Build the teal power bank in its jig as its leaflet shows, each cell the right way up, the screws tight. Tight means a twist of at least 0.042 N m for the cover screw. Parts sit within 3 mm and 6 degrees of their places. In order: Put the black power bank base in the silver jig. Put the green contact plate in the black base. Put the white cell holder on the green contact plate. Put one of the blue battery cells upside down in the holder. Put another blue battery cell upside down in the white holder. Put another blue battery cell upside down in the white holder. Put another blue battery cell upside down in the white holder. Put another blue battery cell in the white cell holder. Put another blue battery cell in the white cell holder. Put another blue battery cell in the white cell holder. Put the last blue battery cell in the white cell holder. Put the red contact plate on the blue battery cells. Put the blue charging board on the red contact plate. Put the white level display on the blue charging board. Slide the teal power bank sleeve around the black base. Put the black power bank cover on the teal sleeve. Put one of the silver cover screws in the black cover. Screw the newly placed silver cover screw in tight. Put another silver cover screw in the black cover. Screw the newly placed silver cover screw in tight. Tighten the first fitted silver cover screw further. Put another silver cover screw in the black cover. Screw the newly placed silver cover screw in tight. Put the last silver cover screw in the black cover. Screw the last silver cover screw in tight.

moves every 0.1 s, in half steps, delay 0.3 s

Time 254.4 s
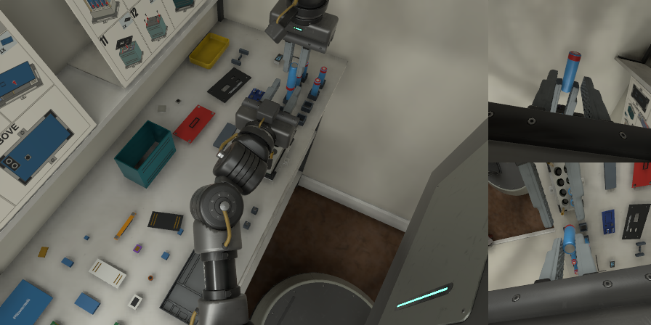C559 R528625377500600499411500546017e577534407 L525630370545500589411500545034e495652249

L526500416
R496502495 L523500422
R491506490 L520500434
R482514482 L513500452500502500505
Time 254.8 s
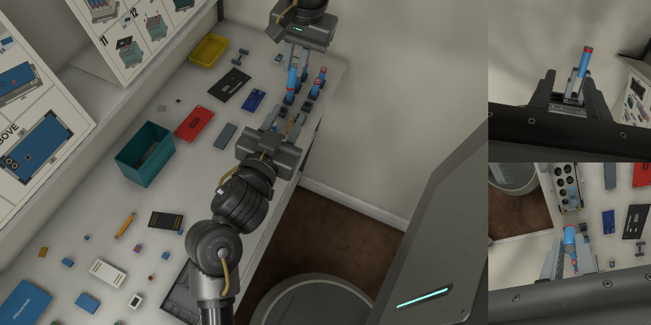C559 R528625377500600499411500546017e577534407 L526630352545500589411500545038e495657234

R476520474 L508500471
R469526465 L502500487
R466528460 L501500496500500500497
R468532459
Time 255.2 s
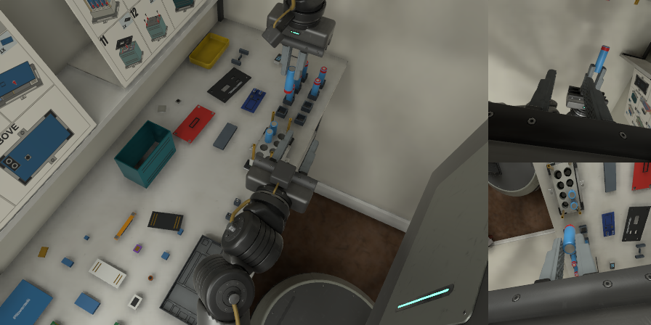C559 R526627375500600499411500546017e574535406 L530630338545501589411500545038e497659222

R471536463
R477542471
R486550481
R491558492e472536498
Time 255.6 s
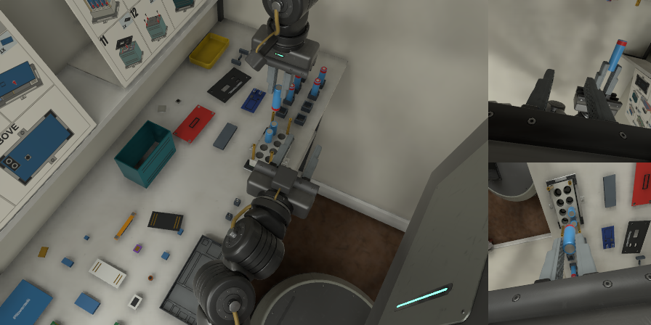C559 R520633368500600500411501546017e562538403 L531630337545501589411500545040e497659220

R496562499
R500562500
R501560498
R502556499 L500500500
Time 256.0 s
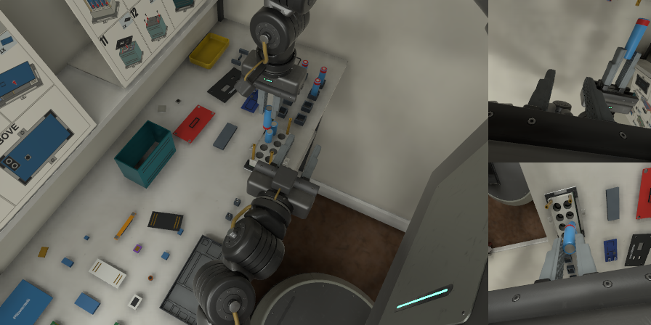C559 R516643363500600499411501546017e554545402 L531630337545501589411500545040e497659220

R500548500
R500534500
R500520500
R500508500
